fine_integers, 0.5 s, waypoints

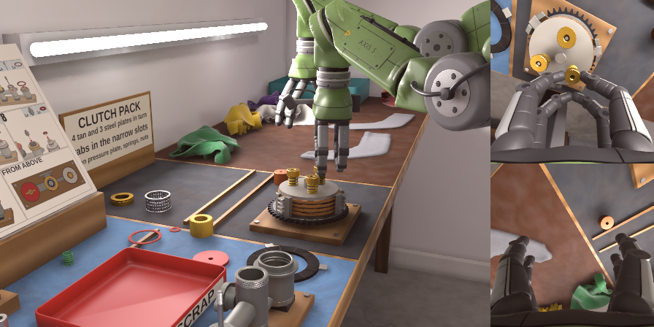R 415 -337 141, 0 0 -100, 63 78 0, 126, tips 18 -74 147, 18 74 146, -18 74 146, -18 -74 147. L 336 -84 104, 0 0 -100, 21 -98 0, 17, tips 18 17 147, 18 -17 146, -18 -6 143, -18 6 143. Base. Camera 247 833 391, 25 -92 -29, -96 -26 -1
41541,-33691,14082,10468,29613,24,12610,1797,-7449,14688,1842,7419,14634,-1842,7378,14644,-1842,-7399,14671,33561,-8387,10445,-31236,-3243,-6,1731,1848,1655,14652,1842,-1676,14590,-1842,-554,14277,-1842,564,14277,0,0,0

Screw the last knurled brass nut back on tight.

41542,-33673,14093,10466,29609,5,12610,1803,-7439,14692,1842,7411,14640,-1842,7313,14700,-1842,-7380,14690,33516,-8396,10418,-31171,-3838,-8,2193,1878,1901,14701,1842,-1973,14636,-1842,-856,14325,-1842,865,14325,2,6,1
